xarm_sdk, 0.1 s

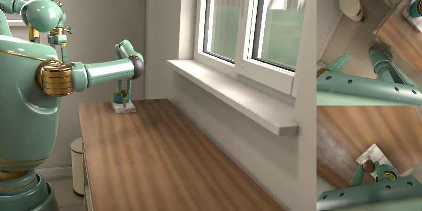R 567 10 105, 0 0 -100, -60 80 0, 33. L 366 303 246, 0 0 -100, 0 -100 0, 110. Base. Camera -349 -1294 541, 63 72 -30, 76 -65 3
right.set_servo_cartesian([567.2, 9.8, 104.9, -179.9, -0.3, -143.3])
right.set_gripper_position(252)
left.set_servo_cartesian([366.5, 303.4, 245.8, -180.0, 0.0, 0.1])
left.set_gripper_position(850)
base.move(0.0, 0.0, 0.0)

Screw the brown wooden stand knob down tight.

right.set_servo_cartesian([566.7, 9.8, 105.3, -179.9, -0.3, -143.3])
right.set_gripper_position(391)
left.set_servo_cartesian([366.2, 303.4, 245.9, -180.0, 0.0, 0.1])
